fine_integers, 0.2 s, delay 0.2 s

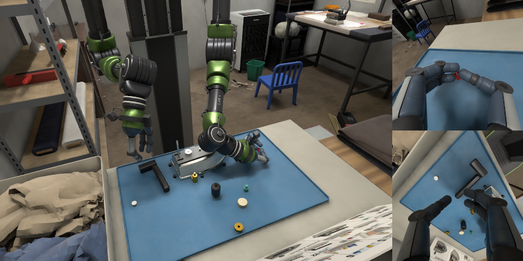R 416 -199 958, 0 -1 -100, -82 58 0, 22, tips 0 -20 146, 12 19 147, -12 19 147. L 420 225 832, -34 83 -43, 93 23 -29, 1, tips 0 10 129, 12 -5 129, -12 -10 131. Base. Camera 975 -220 1419, -76 26 -59, 36 93 -4
41608,-19855,95764,14436,-27802,104,2207,0,-2011,14570,1151,1904,14668,-1152,1908,14679,42020,22483,83166,-14124,-14986,-5326,84,0,1005,12895,1151,-544,12870,-1152,-1033,13108,0,0,0

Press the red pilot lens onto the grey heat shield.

41590,-19824,95777,14436,-27802,117,2212,0,-2008,14578,1152,1922,14669,-1151,1848,14664,42048,22520,82451,-14158,-14990,-5332,0,0,831,12826,1151,-519,12852,-1151,-447,12725,0,0,-3
